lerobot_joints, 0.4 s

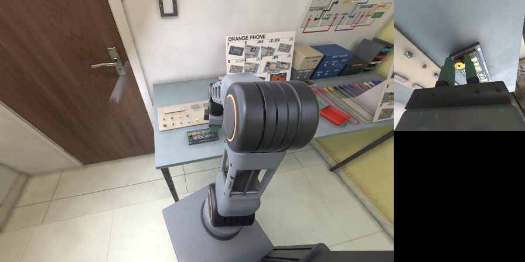R joints 25 0 126 0 54 98, 361 -140 41, 0 0 -100, -84 54 0, 23. Torso joints 372. Base. Head -27 51. Camera 8 131 545, 56 -29 -77, -46 -89 0
{"j1.pos": 24.9, "j2.pos": 0.5, "j3.pos": 125.8, "j4.pos": -0.2, "j5.pos": 53.6, "j6.pos": 98.0, "grip.pos": 24, "t1.pos": 372.0, "forward.pos": 0.0, "left.pos": 0.0, "turn_left.pos": 0.0, "pan.pos": -27.4, "tilt.pos": 50.5}

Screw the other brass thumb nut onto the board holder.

{"j1.pos": 25.0, "j2.pos": 0.4, "j3.pos": 125.9, "j4.pos": 0.0, "j5.pos": 53.4, "j6.pos": 41.7, "grip.pos": 24, "t1.pos": 372.0, "forward.pos": 0.0, "left.pos": 0.0, "turn_left.pos": 0.0, "pan.pos": -27.3, "tilt.pos": 50.4}
